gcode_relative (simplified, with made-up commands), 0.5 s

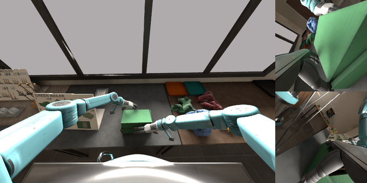R 325 -65 904, 23 19 -96, -12 98 16, 96, tips 40 -32 112, 26 138 103, 0 152 104. L 492 71 918, 17 1 -99, -8 100 0, 83, tips 15 2 124, 21 -96 125, 4 -95 125. Base. Head 0 49. Camera 95 0 1599, 66 0 -75, 0 -100 0

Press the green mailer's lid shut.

T1 G91 G1 X-25.6 Y-10.8 Z16.9
T1 M100 (middle) 7.2 3.7 -3.9
T2 G91 G1 X0.0 Y0.0 Z0.0 A0.0 B0.0 C0.0 S83.1
